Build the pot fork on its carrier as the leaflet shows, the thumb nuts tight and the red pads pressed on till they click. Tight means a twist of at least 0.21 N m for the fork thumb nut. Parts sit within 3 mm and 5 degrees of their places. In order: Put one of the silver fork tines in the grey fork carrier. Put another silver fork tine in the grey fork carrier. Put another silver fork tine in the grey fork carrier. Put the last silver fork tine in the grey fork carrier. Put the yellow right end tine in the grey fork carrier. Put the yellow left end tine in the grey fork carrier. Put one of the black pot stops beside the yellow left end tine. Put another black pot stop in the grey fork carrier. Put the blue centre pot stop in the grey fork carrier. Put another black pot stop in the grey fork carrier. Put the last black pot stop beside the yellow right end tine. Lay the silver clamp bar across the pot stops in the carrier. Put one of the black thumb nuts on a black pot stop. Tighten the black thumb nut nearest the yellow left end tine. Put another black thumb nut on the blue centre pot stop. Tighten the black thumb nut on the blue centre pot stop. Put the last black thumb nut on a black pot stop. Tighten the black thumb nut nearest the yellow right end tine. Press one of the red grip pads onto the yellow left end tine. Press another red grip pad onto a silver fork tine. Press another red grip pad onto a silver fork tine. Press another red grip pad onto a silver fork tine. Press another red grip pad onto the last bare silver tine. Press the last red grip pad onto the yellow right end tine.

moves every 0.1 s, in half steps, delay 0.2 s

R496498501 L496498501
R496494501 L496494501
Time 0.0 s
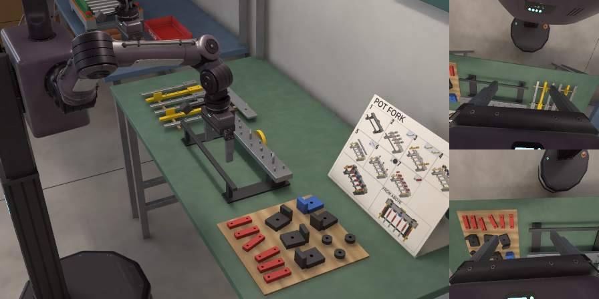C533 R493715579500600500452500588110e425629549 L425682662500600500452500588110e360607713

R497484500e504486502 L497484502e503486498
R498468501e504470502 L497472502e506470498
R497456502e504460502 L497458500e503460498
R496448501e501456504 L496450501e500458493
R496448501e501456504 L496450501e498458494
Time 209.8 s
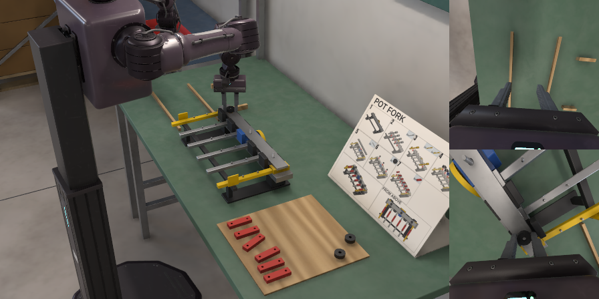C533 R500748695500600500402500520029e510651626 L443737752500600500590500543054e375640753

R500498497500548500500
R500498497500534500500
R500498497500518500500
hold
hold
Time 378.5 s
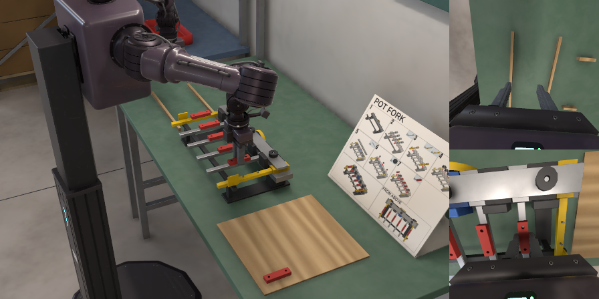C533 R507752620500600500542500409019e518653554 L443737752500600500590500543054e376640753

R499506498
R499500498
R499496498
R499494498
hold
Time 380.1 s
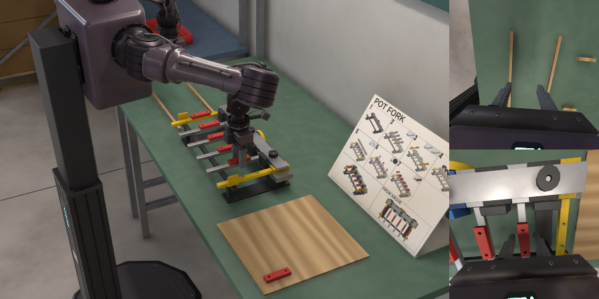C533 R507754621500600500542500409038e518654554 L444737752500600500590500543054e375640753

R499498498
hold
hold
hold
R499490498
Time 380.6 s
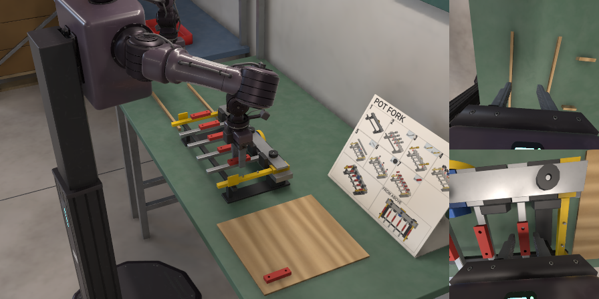C533 R507754621500600500542500409038e518654554 L444737752500600500590500543054e375640753

R499480496501500502503
R501464487
R503452473
R508462450
R515478425500500500503
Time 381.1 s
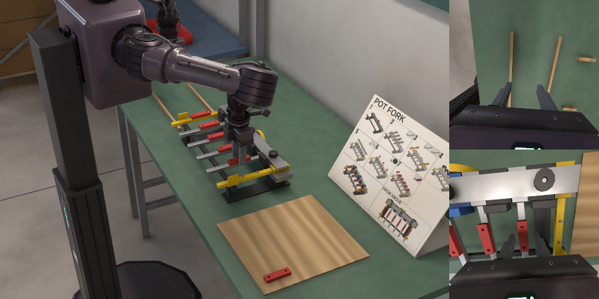C533 R507748619500600500542501409038e516651549 L444737752500600500590500543054e375640753

R518492406
R521498396
R522500393
R522500393
R522500393
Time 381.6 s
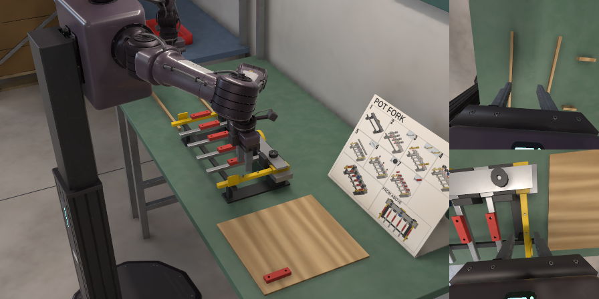C533 R512743596500600501542501409041e497648526 L444737752500600500590500543054e375640753

R523500395
R523500395e423500462
R522500393e429506470 Le504504502
R520500394
R521500396
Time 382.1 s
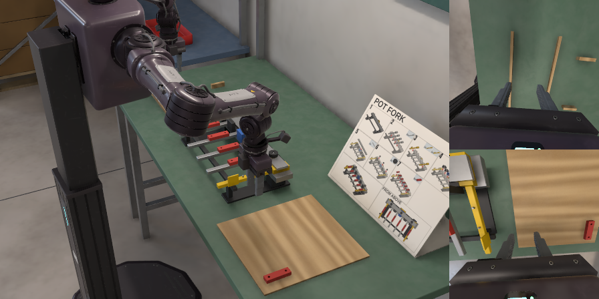C533 R520744563499600501542501409041e474648512 L444737752500600500590500543054e375641753

R521500396
R523500395e471500494
R523508395499498498500e482502496
R519520397e496500498 Le503492500
R518542406e512502503
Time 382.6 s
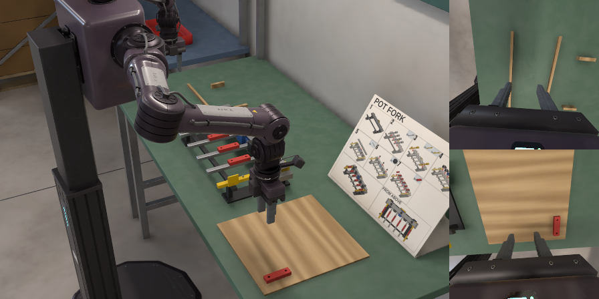C533 R526745534500600501543501410041e463647509 L444737752500600500590500543054e375641753

R516560419
R510566446
R503562470
R500544490
R498524497
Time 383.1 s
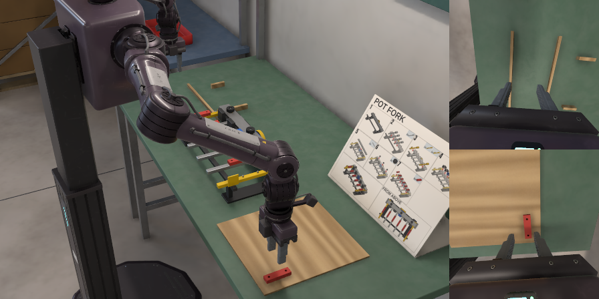C533 R530759516499600501543501410041e470647511 L444737752500600500590500543054e376640753

R496510501500500500500
hold
R498498501
hold
hold
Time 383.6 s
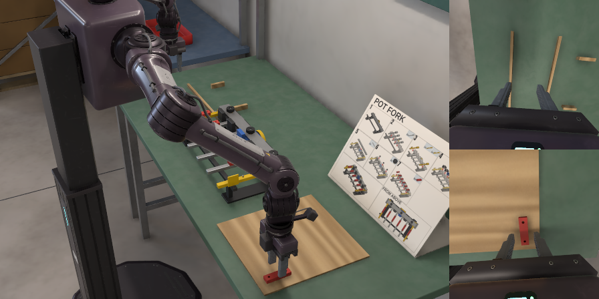C533 R530764515499600500543501410041e473648512 L444737752500600500590500543054e376640753

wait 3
R497498502
hold
R497498502
hold
hold
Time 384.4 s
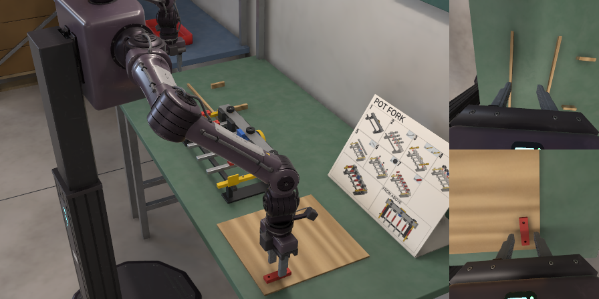C533 R530764516499600500543501410041e472648512 L444737752500600500590500543054e376640753

R497504500
R497512500
R499522498499500498500
R502530499
R499526498
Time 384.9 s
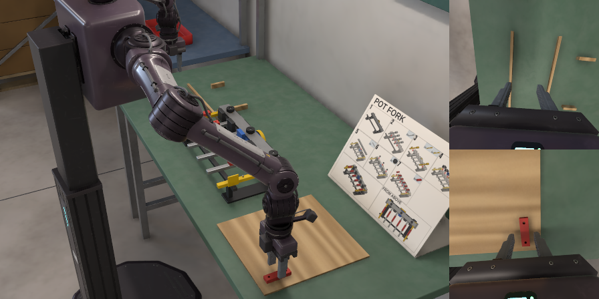C533 R530767516500600500543500410041e474648512 L444737752500600500590500543054e376640753

R498516501e520496508
Re515492504
R496500501
hold
R498498501500500500460
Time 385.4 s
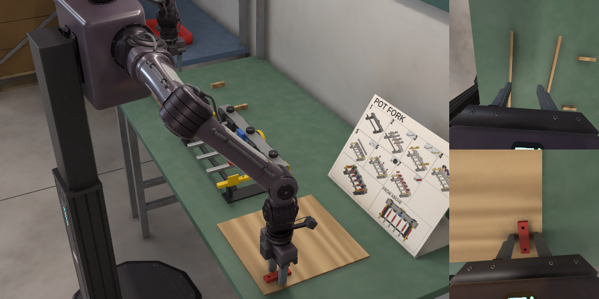C533 R530771516500600500543500410041e479647514 L444737752500600500590500543054e376640753

hold
hold
hold
hold
hold
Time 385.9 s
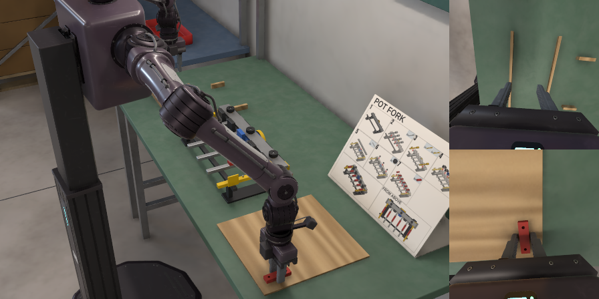C533 R531771516500600500543500410019e479647514 L444737752500600500590500543054e376640753

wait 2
R496492505
R496482515
R491460536
R486436562
R482416584e455496486
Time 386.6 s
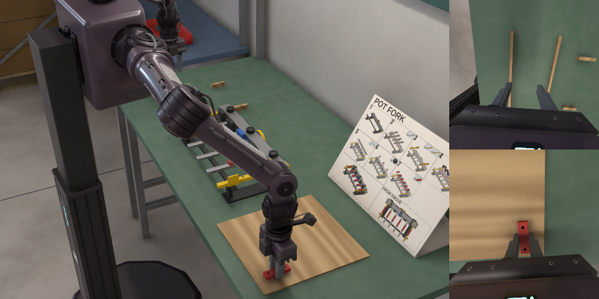C533 R530765521500600500543500410019e475646513 L444737752500600500590500543054e376640753

R481406600e463502490
R480414606500502500500
R481434607
R480462608
R481482607
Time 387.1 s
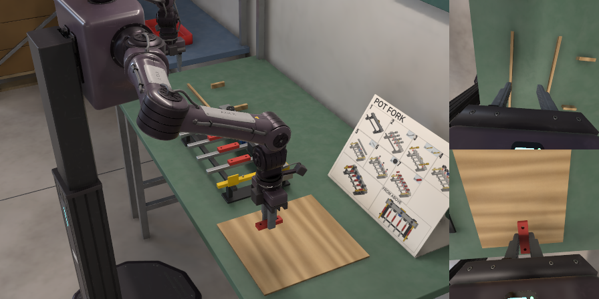C533 R525745546501600500542499409019e468646510 L443737752500600500590500543054e376640753

R481494607
R478498607
R478500607
R480500606
R482498604
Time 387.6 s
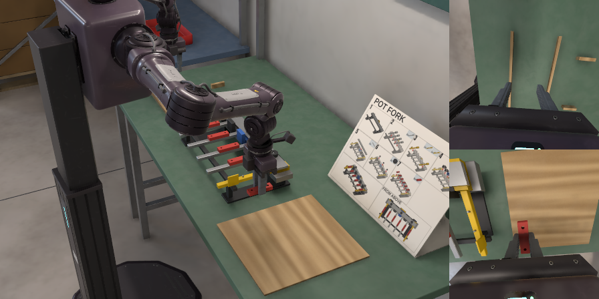C533 R520743576500600499542499409019e485647517 L444737752500600500590500543054e376640753

R483498599
R484502583e571504560
R486506562
R493516535
R495528514
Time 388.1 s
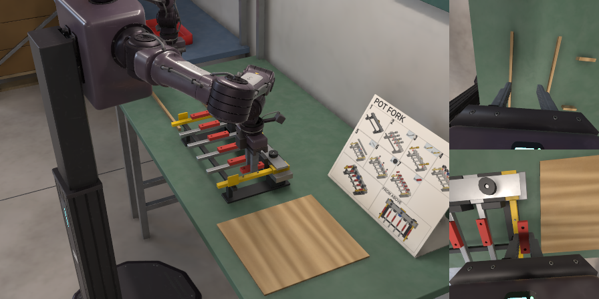C533 R516744602500600500543499409019e505649533 L444737752500600500590500543054e375640753

R497526502
R499516498502500499500
hold
hold
hold
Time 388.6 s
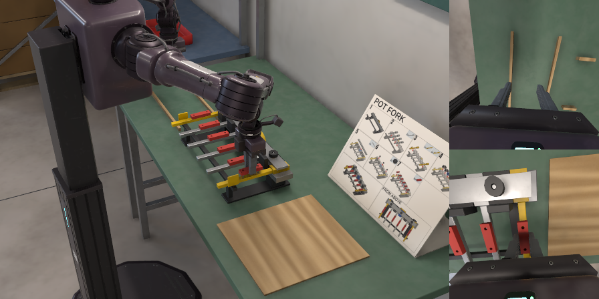C533 R516749603500600500542500409019e507651535 L444737752500600500590500543054e375640753

hold
hold
R499500496
hold
hold
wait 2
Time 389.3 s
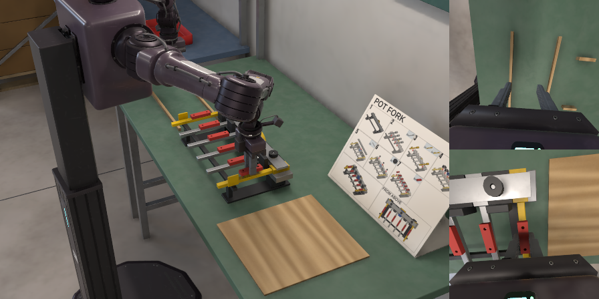C533 R516749602500600500542500409019e506651535 L444737752500600500590500543054e375640753

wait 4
R499502498
R497506500500502500500
R497514500
R497522500
R499522498
R499518498
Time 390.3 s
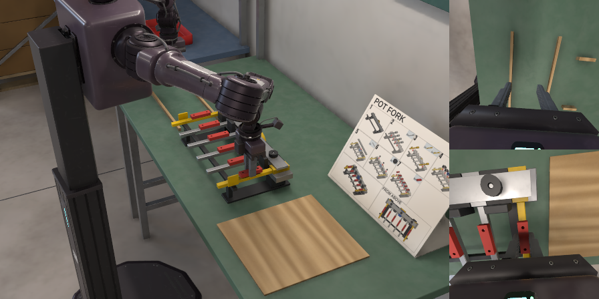C533 R515752602500600500542500409019e507651536 L444737752500600500590500543054e375640753

R499520498
hold
hold
R499512498
R499506498
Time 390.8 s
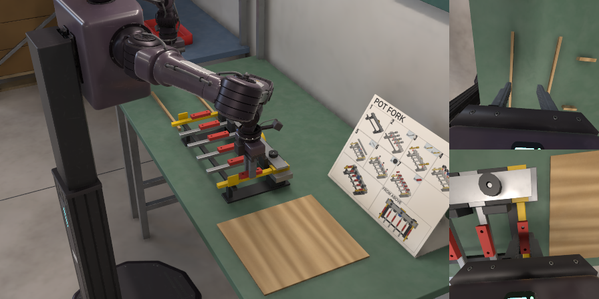C533 R515752602501600500542499409019e507652536 L443737752500600500590500543054e376640753

R499500498
R499494498
hold
hold
hold
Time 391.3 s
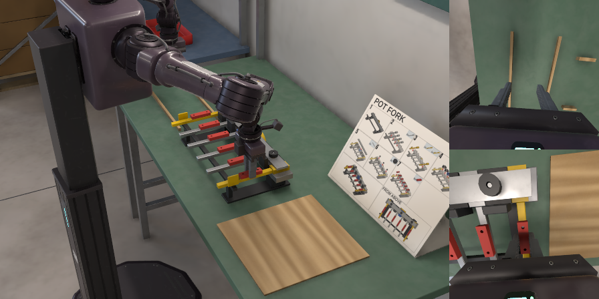C533 R515752602501600500542500409019e507652536 L444737752500600500590500543054e375640753

hold
R499502498
R499508498500500500519
R499510498
hold
hold
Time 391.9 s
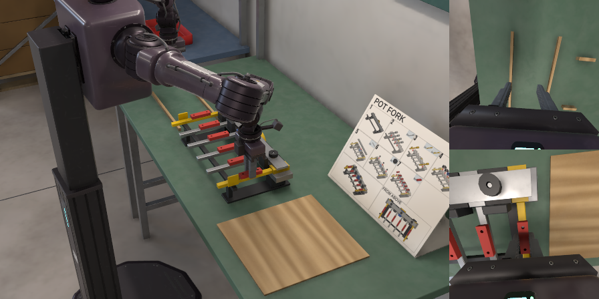C533 R515752602501600500542500409019e507652536 L443737752500600500590500543054e375640753

hold
hold
hold
hold
hold
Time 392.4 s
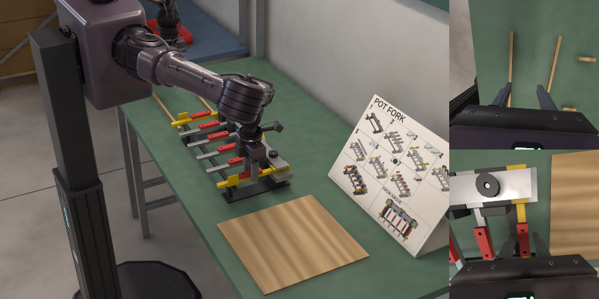C533 R516754602500600500542500409038e507652536 L444737752500600500590500543054e375640753

R499492498501500502500
R499482498
R499460498
R501440492
R508432477
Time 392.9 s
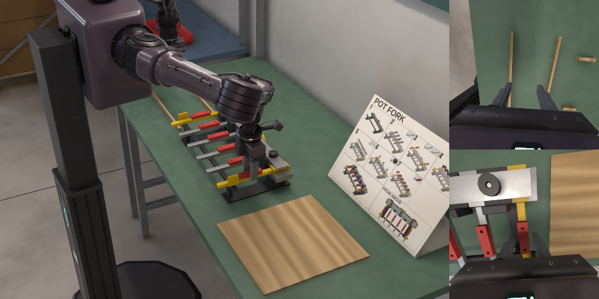C533 R515751602500600500542500409038e506651535 L444737752500600500590500543054e375640753

R517440458
R528460436
R536482420
R536494417
R532498428
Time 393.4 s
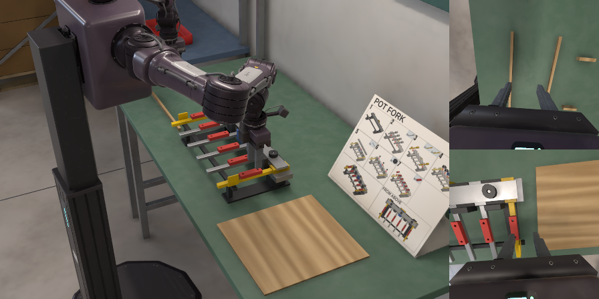C533 R521736592500600501542501409038e495647524 L443737752500600500590500543054e375640753

R521500450
R510500473
R503500490
hold
hold
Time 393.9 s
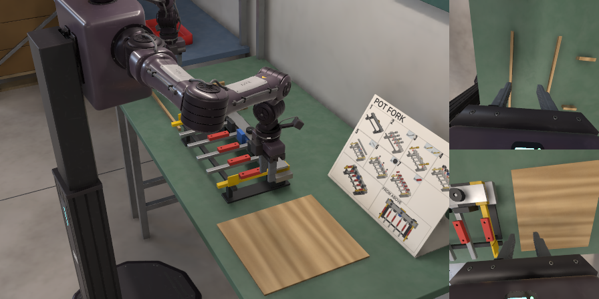C533 R527736577500600501542501409038e488647519 L444737752500600500590500543054e375640753

hold
hold
hold
hold
hold
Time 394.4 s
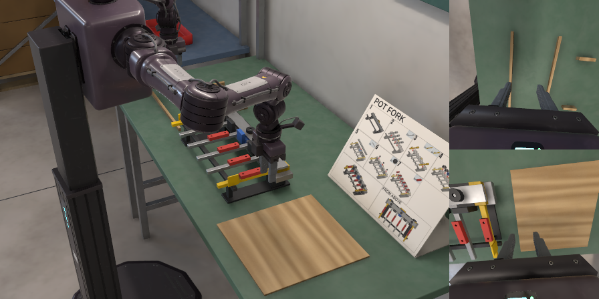C533 R527736577500600500542500409038e488647519 L444737752500600500590500543054e375640753

hold
hold
hold
hold
hold
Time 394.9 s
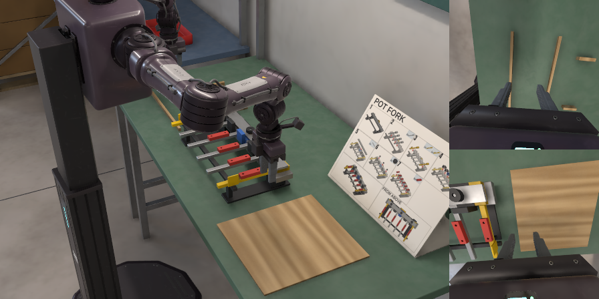C533 R527736577500600500542500409038e488647519 L444737752500600500590500543054e375640753

done
